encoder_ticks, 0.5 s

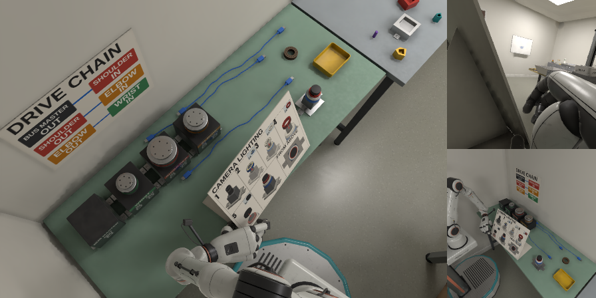R joints -15 27 130 -74 103 161, 353 -136 48, -1 -62 -78, -74 -52 42, 28, tips 23 32 154, 23 101 156, 9 62 106, -14 57 94, -30 56 84. Torso joints 509. Base. Camera 325 50 1245, 20 -27 -94, -82 -57 -1
1872,2350,3524,1211,3223,3876,28,23,32,154,23,101,156,9,62,106,-14,57,94,-30,56,84,509,0,0,2048

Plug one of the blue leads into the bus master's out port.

1867,2342,3540,1217,3216,3883,28,23,32,154,23,101,156,9,62,105,-14,57,93,-30,56,84,509,0,0,2048
